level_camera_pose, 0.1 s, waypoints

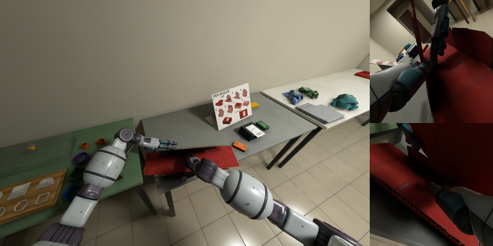R 50 738 355, 1 100 -6, -21 6 98, 35, tips 72 128 92, 37 177 120, 6 190 126. L -183 703 495, 16 96 21, -98 19 -10, 35, tips 72 -128 92, 40 -178 118, 6 -190 126. Base. Head 0 42. Camera 1516, 0 67 74, 100 0 0
R513684339501600494479506598035t500500500i500500500m500500500 L454676374516596521402519490035t500500500i500500500m500500500 B500500500 E500500

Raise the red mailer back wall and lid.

R513687338503599489480512597020i500501500m499489511 L454677374515594529402518491034t499500500i501503504 E499500
